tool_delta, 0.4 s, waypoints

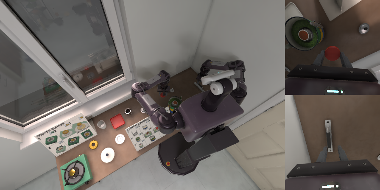R 528 1245 885, 0 100 0, -85 0 -52, 35. L 108 1135 680, 0 100 0, -99 0 13, 51. Base. Camera 2118, -7 85 51, 100 8 0

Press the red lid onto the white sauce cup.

R499502499500500500500 L501502500500500500490 B499495474
